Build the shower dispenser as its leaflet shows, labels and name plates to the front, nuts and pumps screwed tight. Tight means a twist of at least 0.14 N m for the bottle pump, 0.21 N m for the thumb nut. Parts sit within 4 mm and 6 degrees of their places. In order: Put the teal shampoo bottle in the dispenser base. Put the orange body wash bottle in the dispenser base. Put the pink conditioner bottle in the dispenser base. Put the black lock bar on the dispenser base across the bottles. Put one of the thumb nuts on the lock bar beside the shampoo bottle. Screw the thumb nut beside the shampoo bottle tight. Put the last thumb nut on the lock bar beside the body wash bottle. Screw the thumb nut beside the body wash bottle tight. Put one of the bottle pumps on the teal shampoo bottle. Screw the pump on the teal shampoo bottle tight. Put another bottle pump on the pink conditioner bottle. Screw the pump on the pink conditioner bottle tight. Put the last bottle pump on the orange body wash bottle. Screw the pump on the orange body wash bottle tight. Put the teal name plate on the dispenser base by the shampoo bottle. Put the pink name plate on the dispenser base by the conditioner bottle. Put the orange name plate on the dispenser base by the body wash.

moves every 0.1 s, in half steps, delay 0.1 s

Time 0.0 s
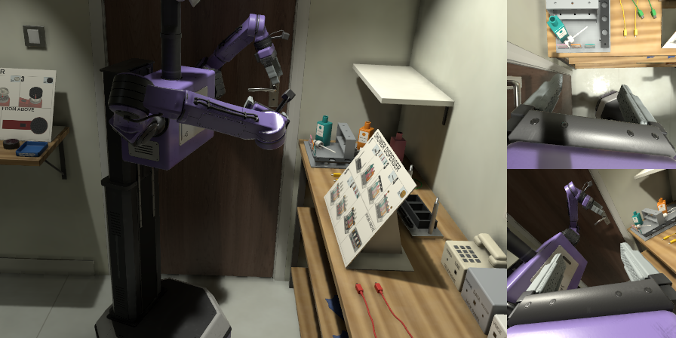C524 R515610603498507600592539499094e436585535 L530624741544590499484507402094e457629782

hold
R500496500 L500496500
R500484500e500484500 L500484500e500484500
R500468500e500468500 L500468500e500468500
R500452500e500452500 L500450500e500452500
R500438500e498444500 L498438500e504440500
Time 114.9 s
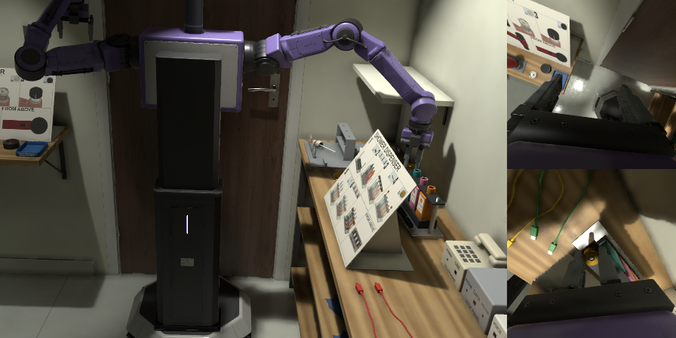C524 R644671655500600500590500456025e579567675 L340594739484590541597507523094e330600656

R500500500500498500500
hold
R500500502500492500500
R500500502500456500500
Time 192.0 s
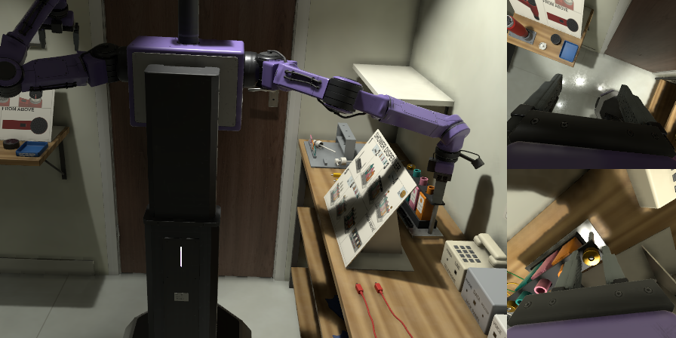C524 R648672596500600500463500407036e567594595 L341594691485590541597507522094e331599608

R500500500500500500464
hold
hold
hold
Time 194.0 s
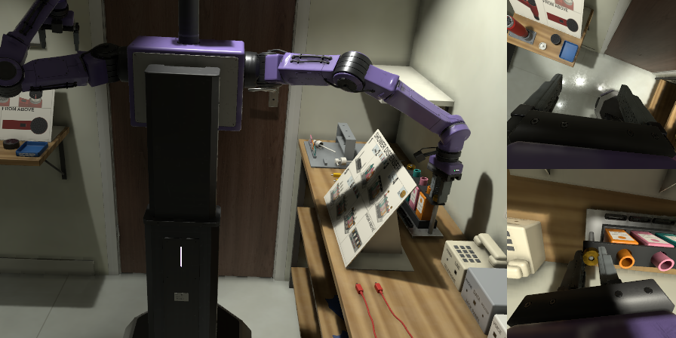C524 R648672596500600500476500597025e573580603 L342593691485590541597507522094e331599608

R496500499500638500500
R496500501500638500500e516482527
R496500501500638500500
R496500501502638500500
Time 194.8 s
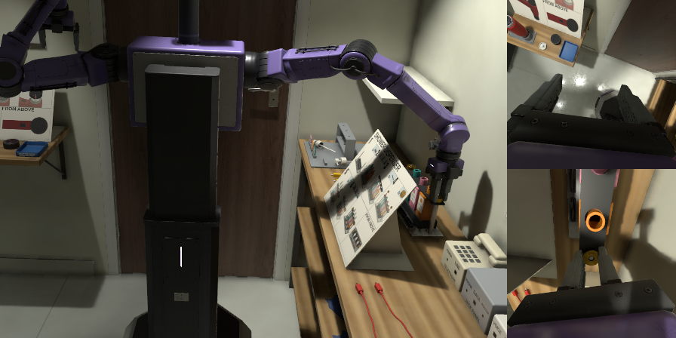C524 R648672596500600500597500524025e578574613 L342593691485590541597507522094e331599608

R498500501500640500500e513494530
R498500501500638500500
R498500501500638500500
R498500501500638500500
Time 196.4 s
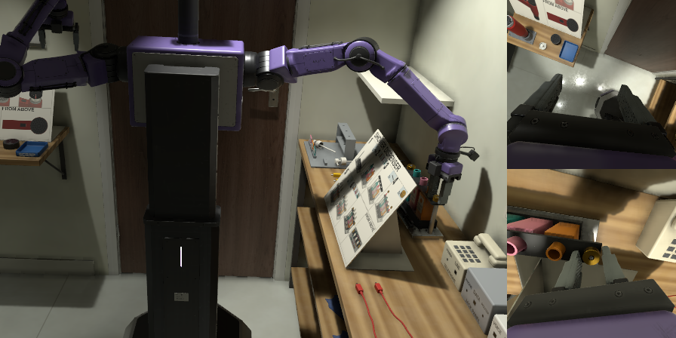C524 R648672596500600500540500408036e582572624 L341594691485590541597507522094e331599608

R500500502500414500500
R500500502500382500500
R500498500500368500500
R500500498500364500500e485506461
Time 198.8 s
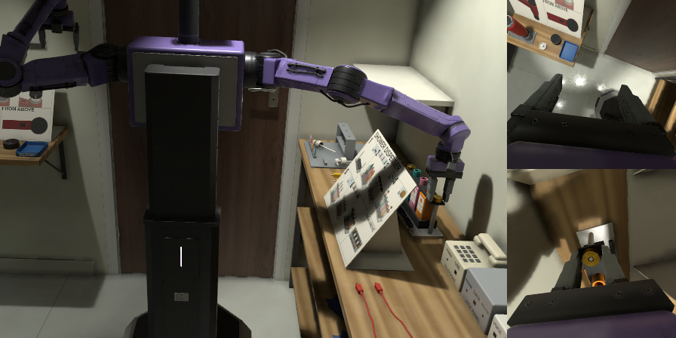C524 R648672596500600500400500491036e569588597 L341594691485590541597507522094e331599608

R500500500500362498500
R500500500500362498500
R500500500500370500500e490532491
R500500500500406500500
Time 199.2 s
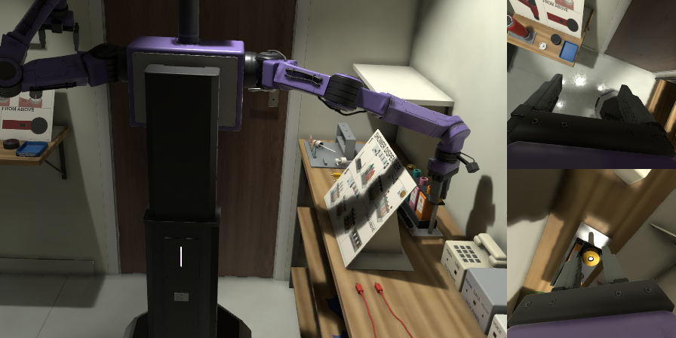C524 R648672596500600501436500423036e567593595 L341594691485590541597507522094e331599608

R500500500500448500500
hold
hold
hold
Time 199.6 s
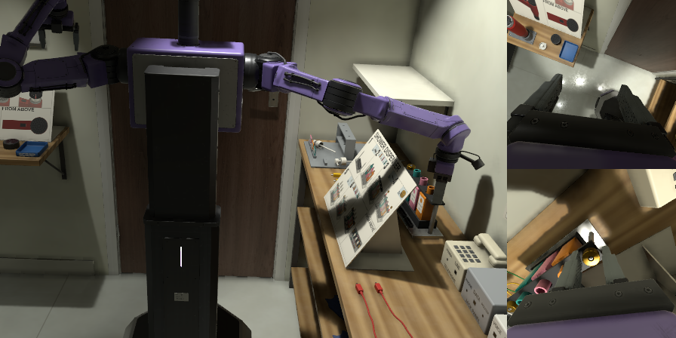C524 R648672596500600500463500407036e567596595 L341594691485590541597507522094e331599608

R500500500500500500464
hold
hold
hold
R500500500500506500500
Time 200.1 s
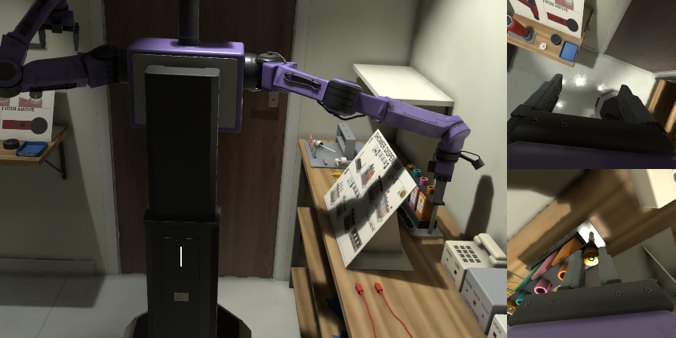C524 R648672596500600500463500407025e567596595 L341594691485590541597507522094e331599608

R500500500500544500500
R500500500500586500500
R500500500500618500500e507474506
R500500500500632500500
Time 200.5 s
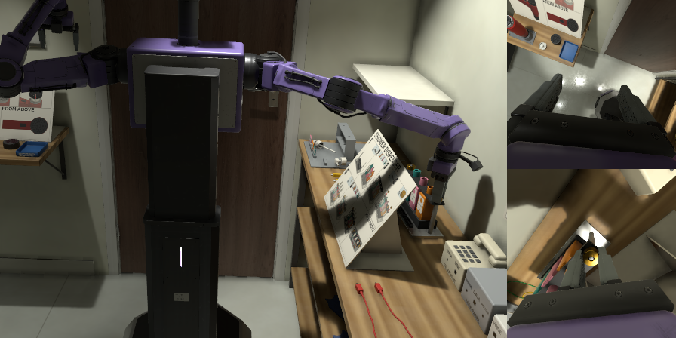C524 R648672596500600500439500421025e567594595 L341594691485590541597507522094e331599608

R498500500500636500500
R498500500500638500500
R498500500500638500500e511468513
R498500500500638500500
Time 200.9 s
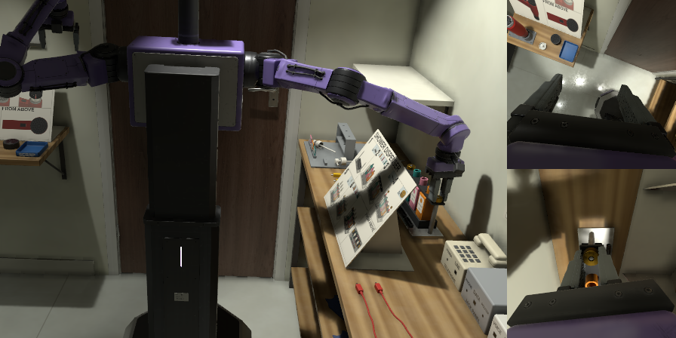C524 R648672596500600500401500486025e569589597 L341594691485590541597507522094e331599608

R498500500500638500500e509472515
R498500500500638500500
R498500500500638502500
R498500500500638502500e515474524
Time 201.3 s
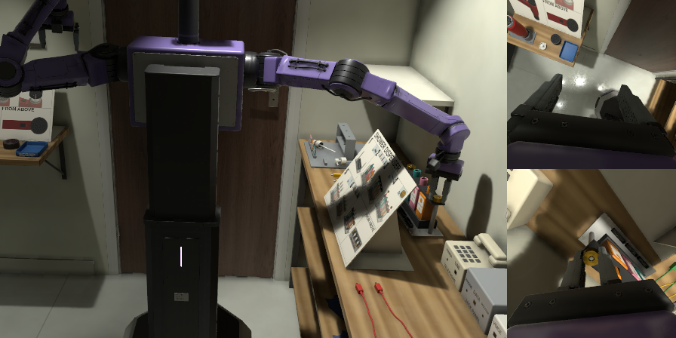C524 R648672596501600500420500560025e570584599 L341594691485590541597507522094e331599608

R496500499500638500500
R496500499500638500500
R496500499500638500500
R496500499502638500500e514478526
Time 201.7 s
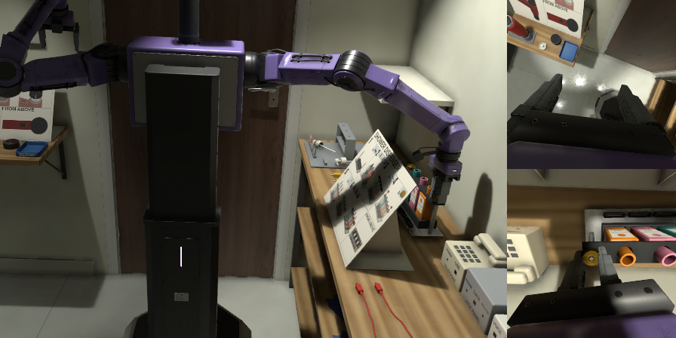C524 R648672596501600500476500597025e573580603 L342594691485590541597507522094e331599608

R496500501502638500500
R496500501502638500500
R496500501502638500500e516484529
R496500501500638500500
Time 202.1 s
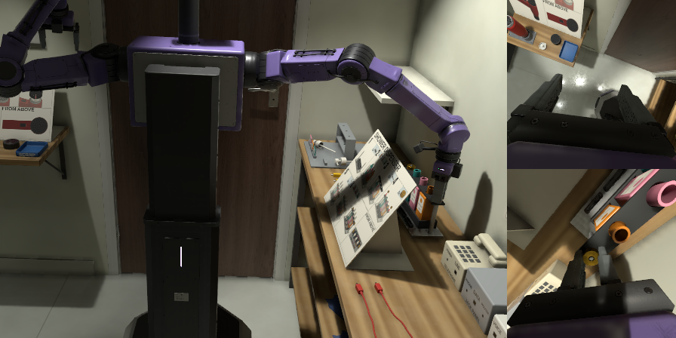C524 R648672596501600500560500580025e576576608 L342593691485590541597507522094e331599608

R496500501500638500500
R496500501500640500500
R498500501500640500500e515492531
R498500501500638500500
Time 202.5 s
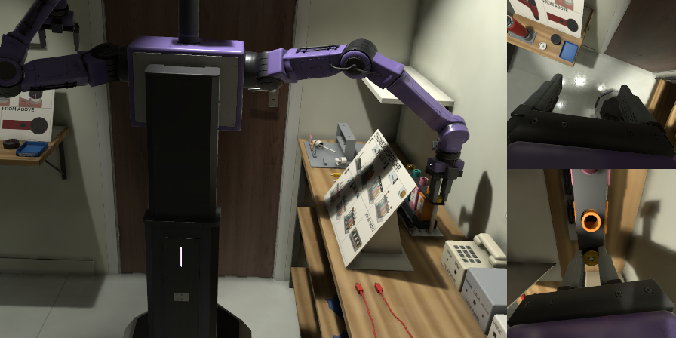C524 R648672596500600500599500514025e578573614 L342593691485590541597507522094e331599608

R498500501500638500500
R498500501500638500500
R498500501500638500500
R498500500500632500500
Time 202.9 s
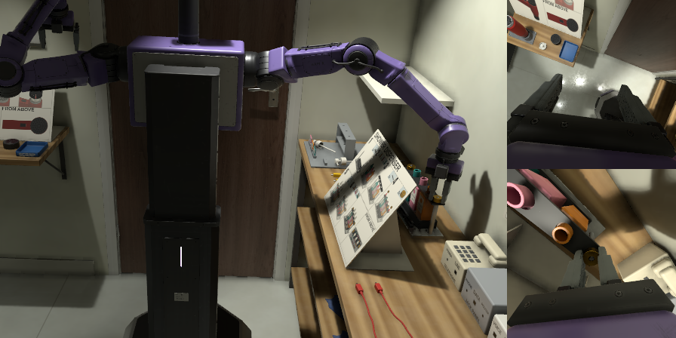C524 R648672596500600500580500440025e581572619 L342593691485590541597507522094e331599608

R498500500500594500500
R498500500500552500500
hold
hold
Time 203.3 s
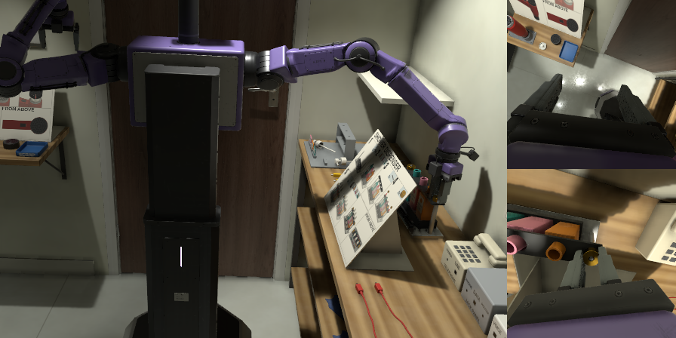C524 R648672596500600500541500409025e582572624 L341594691485590541597507522094e331599608

hold
hold
R498500500500500500515
R498500500500500500511
hold
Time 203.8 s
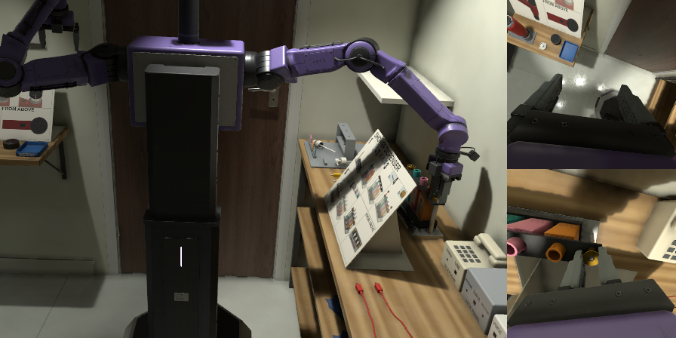C524 R648672596500600500540500408025e582572624 L341594691485590541597507522094e331599608

hold
R500500502500476500500
R501500502500434500500
R500500502500396500500
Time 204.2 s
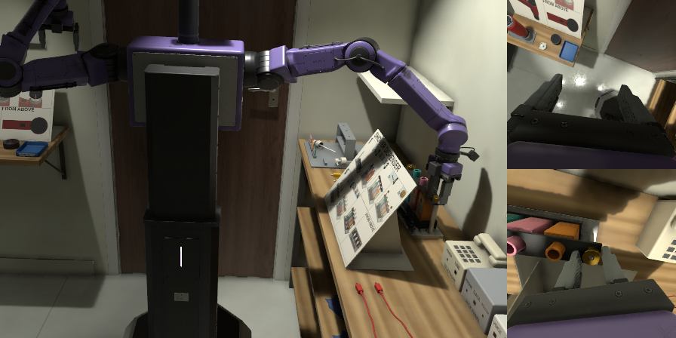C524 R648672596500600500542500409036e582572624 L341594691485590541597507522094e331599608

R500500500500374500500e486504464
R500500498500366500500
R500500498500364500500
R500498498500362500500
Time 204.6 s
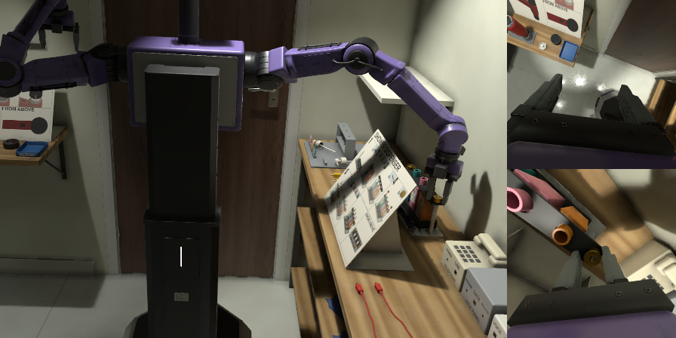C524 R648672597500600500588500452036e580572619 L341594691485590541597507522094e331599608

R500498500500362500500
R500500502500362500500
R500500500500362500500e485516461
R500500500500362500500
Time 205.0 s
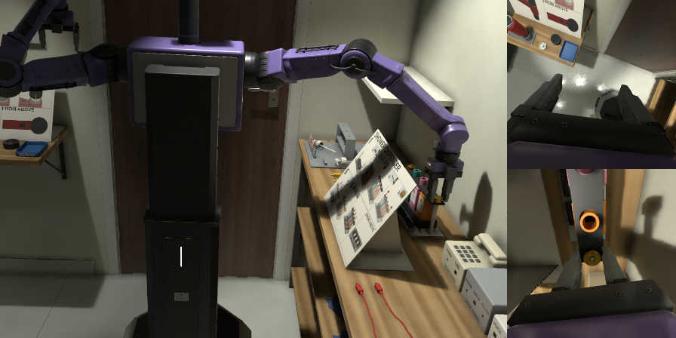C524 R648672596500600500596500528036e578573614 L341594691485590541597507522094e331599608

R500500498500362500500
R500500500500362500500
R500500500500362500500
R500500500500362500500e483524469
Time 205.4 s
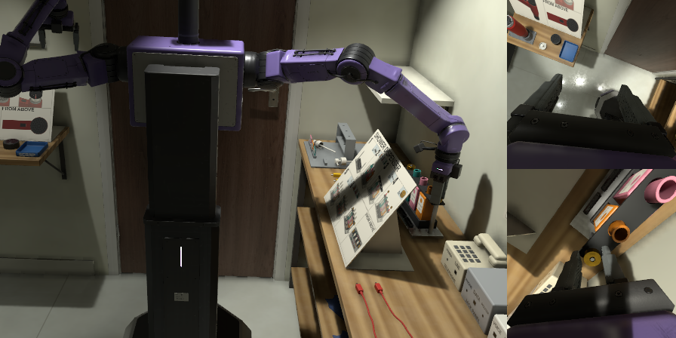C524 R648672596500600500548500588036e575576608 L341594691485590541597507522094e331599608

R500500500500362500500
R500500500500362500500
R500500500498362500500e486528474
R500500500498362500500
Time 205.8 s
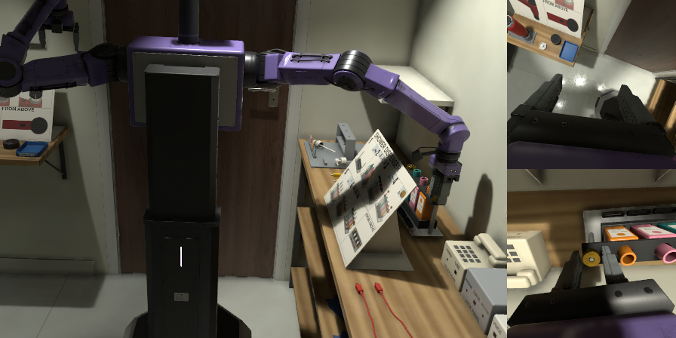C524 R648672596500600501472499596036e573580603 L341594691485590541597507522094e331599608

R500500500498362500500
R500500500500362500500e487534478
R500500500500362500500
R500500500500362500500
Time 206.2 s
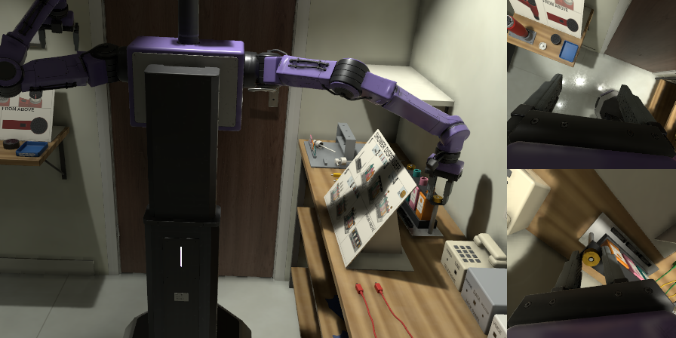C524 R648672596500600500412500548036e570585599 L341594691485590541597507522094e331599608

R500500500500362500500
R500500500500386500500e490524489
R500500500500428500500
hold
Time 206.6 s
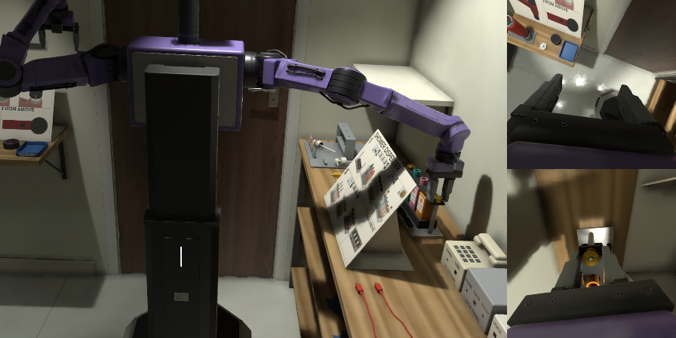C524 R648672596500600500403500474036e569589597 L341594691485590541597507522094e331599608

hold
hold
hold
R500500500500500500464
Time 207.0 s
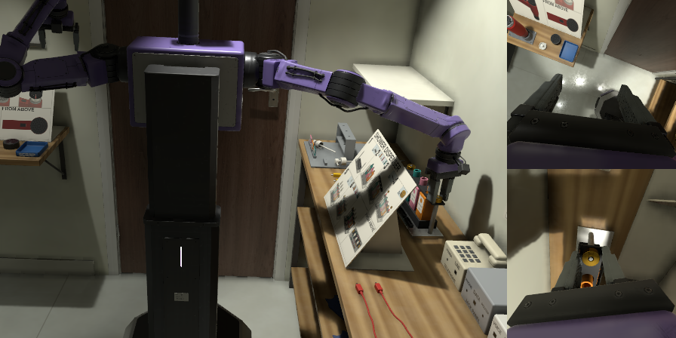C524 R648672596500600500408500461036e568591596 L341594691485590541597507522094e331599608

hold
hold
hold
R498500500500522500500
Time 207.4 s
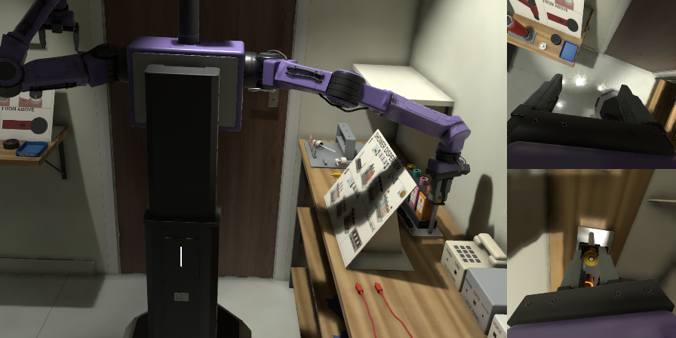C524 R648672596500600500408500461025e568591596 L341594691485590541597507522094e331599608

R498500500500564500500e503490503
R498500500500604500500
R498500500500628500500
R498500500500636500500
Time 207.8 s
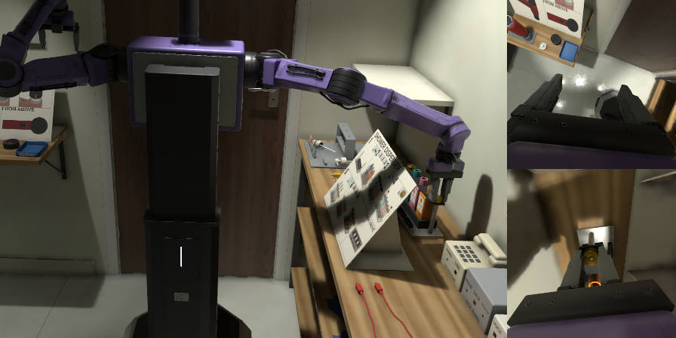C524 R648672596500600500400500496025e569589597 L341594691485590541597507522094e331599608

R498500500500638500500e510468517
R498500500500640500500
R498500500500640500500e514472520
R498500500500640502500
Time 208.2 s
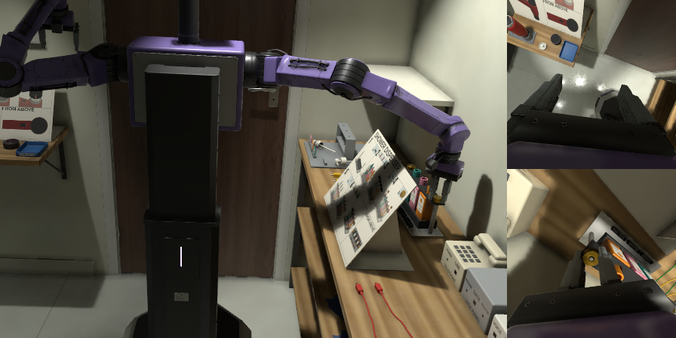C524 R648672596500600500426500567025e571584600 L341594691485590541597507522094e331599608

R498500500500640502500
R498500500500638502500e512476526
R498500500500638502500
R498500500500638502500
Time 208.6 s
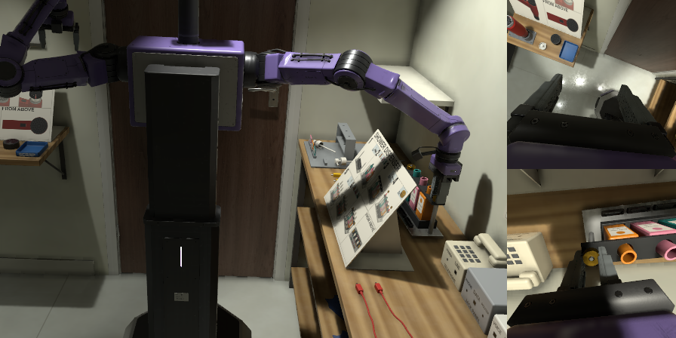C524 R648672596501600500495500600025e573579604 L341594691485590541597507522094e331599608

R496500499500638502500
R496500499500640500500e517480531
R498500501500640500500
R498500501500638500500
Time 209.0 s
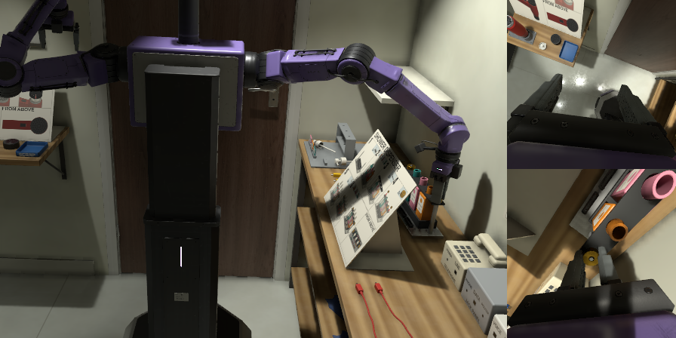C524 R648672596501600500568500574025e576576609 L342593691485590541597507522094e331599608

R498500501502638500500
R498500501502638500500e515492531
R498500501500638500500
R498500501500638500500
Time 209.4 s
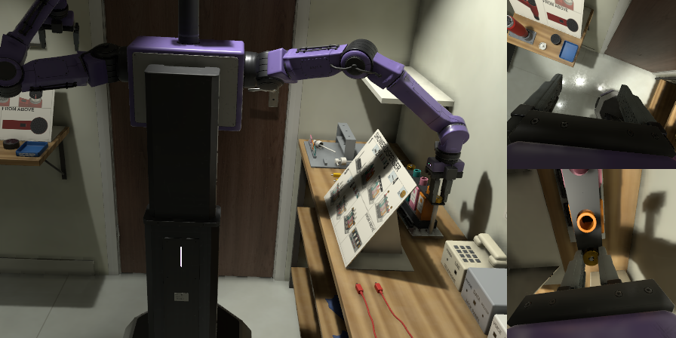C524 R648672596500600500600500504025e579573614 L342594691485590541597507522094e331599608

R498500500500638500500
R498500500500638500500
R498500500500638500500e513500530
R498500500500616500500
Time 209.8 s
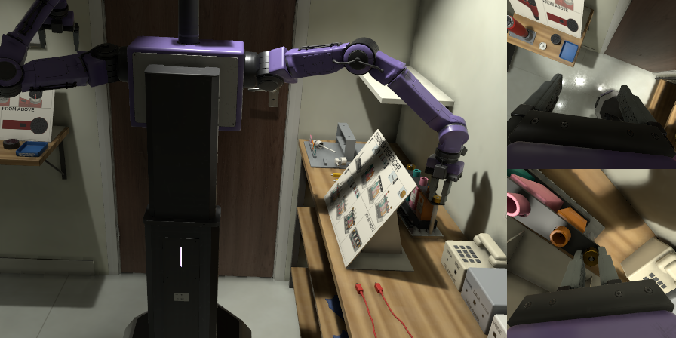C524 R648672596500600500574500433025e581572620 L342594691485590541597507522094e331599608

R498500500500574500500
hold
hold
hold
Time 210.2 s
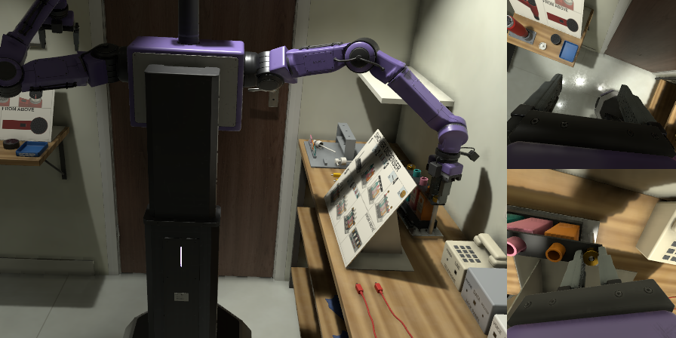C524 R648672596500600500541500409025e582572623 L341594691485590541597507522094e331599608

hold
R498500500500500500515
R498500500500500500511
hold
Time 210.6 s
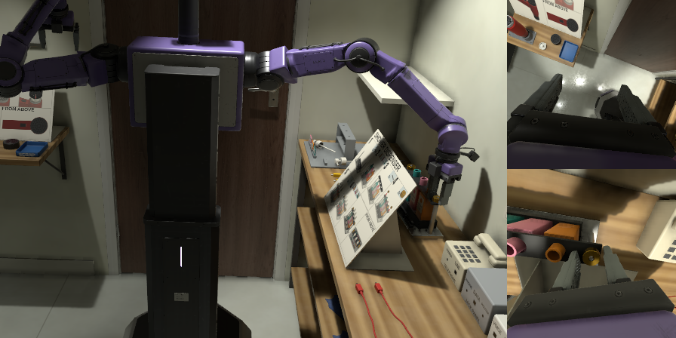C524 R648672596500600500539500408040e582572623 L341594691485590541597507522094e331599608

hold
R500500502500492500500
R500500502500456500500
R500500500500414500500
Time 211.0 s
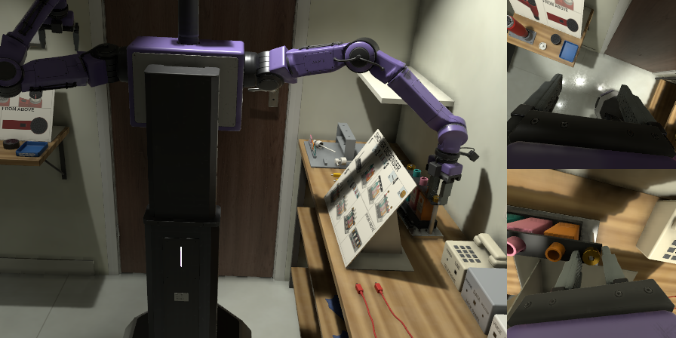C524 R648672596500600500542500409036e582572623 L341594691485590541597507522094e331599608

R500498500500382500500
R500498500500368500500
R500500500500364500500
R500500500500362500500e485508461
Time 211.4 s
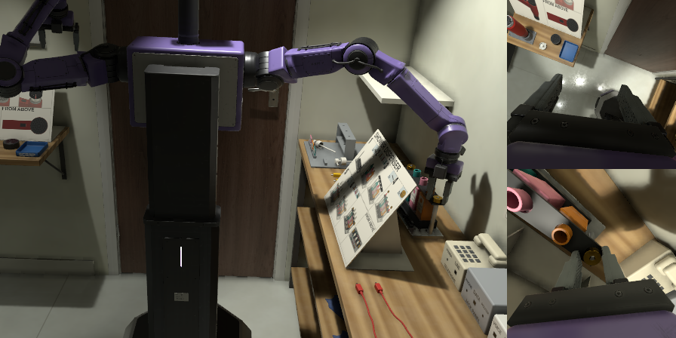C524 R648672596500600500583500444036e581572620 L341594691485590541597507522094e331599608

R500500500500362500500
R500500500500362500500
R500500500500362500500
R500500500500362500500e484516463
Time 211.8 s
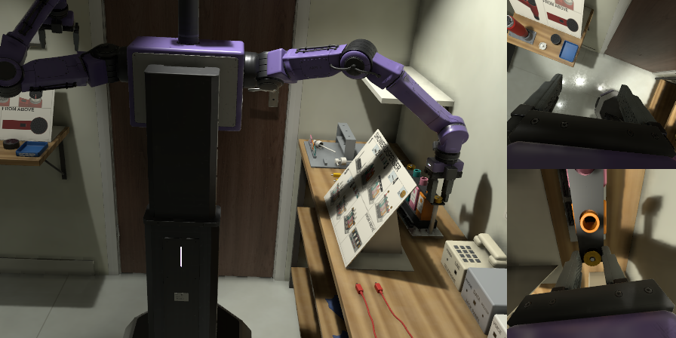C524 R648672596500600500596500528036e578573614 L341594691485590541597507522094e331599608

R500500498500362500500
R500500500500362500500
R500500500500362500500
R500500500500362500500e485524469
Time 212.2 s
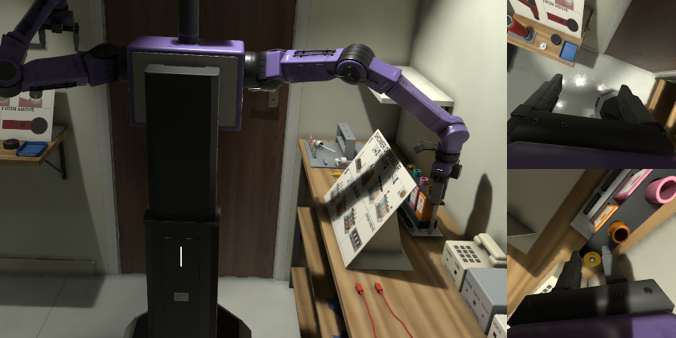C524 R648672596500600500548500588036e576576608 L341594691485590541597507522094e331599608

R500500500500362500500
R500500500500362500500
R500500500498362500500e484528471
R500500500498362500500
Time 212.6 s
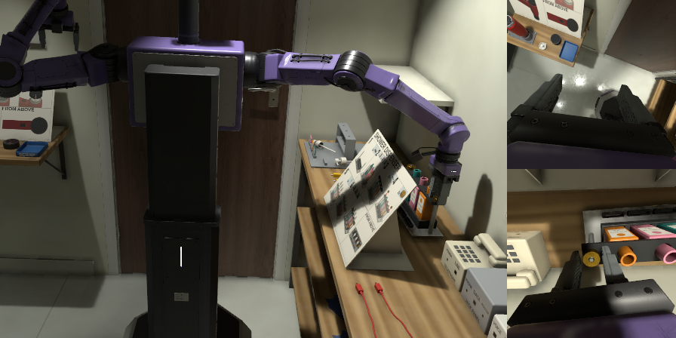C524 R648672596500600500472500596036e573580603 L341594691485590541597507522094e331599608

R500500500500362500500
R500500500500362500500
R500500500500362500500e488532481
R500500500500362500500
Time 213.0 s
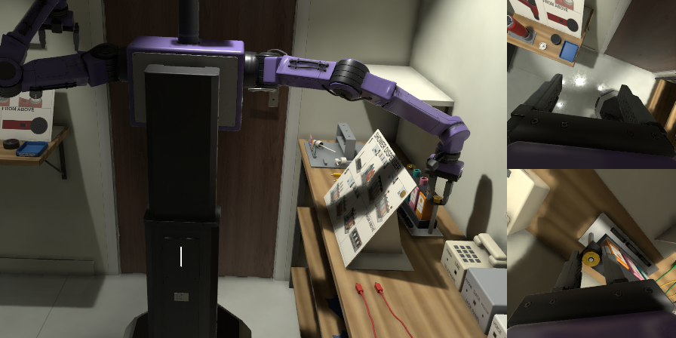C524 R648672596500600500412500548036e571584600 L341594691485590541597507522094e331599608

R500500500500362500500
R500500500500370500500e487528486
R500500500500406500500
R500500500500448498500
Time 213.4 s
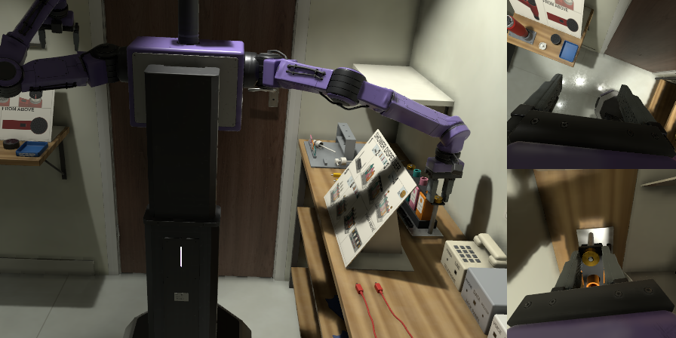C524 R648672596500600500403500474036e569589597 L341594691485590541597507522094e331599608

hold
hold
hold
R502500500500500500464
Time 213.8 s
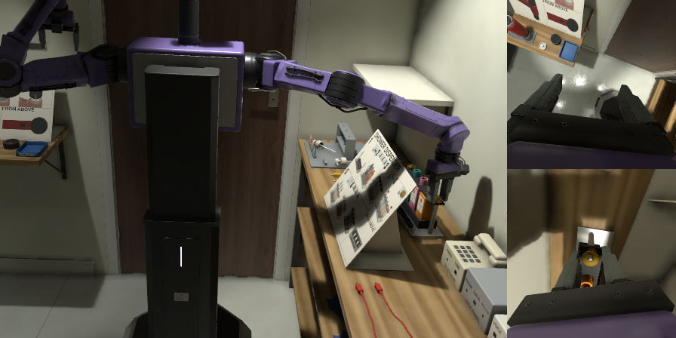C524 R648672596500600500408500460036e568591596 L341594691485590541597507522094e331599608

hold
R500500500
hold
R498500500500508502500
R498500500500544502500
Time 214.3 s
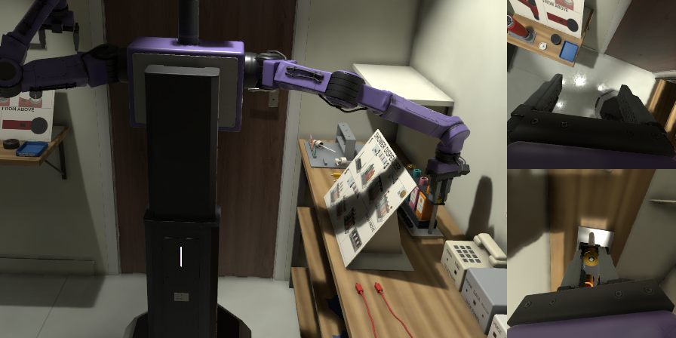C524 R648672596501600500408501460025e568591596 L341594691485590541597507522094e331599608

R498500500500588502500e504484507
R498500500500620502500
R498500500500636502500
R498500500500640502500
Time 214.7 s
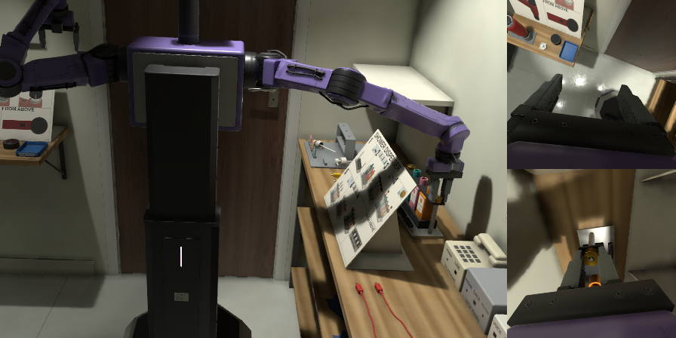C524 R648672596501600500400501498025e569589597 L341593691485590541597507522094e331599608

R498500500500642502500e512472519
R498500500500642500500
R498500500500642500500
R498500500502642500500
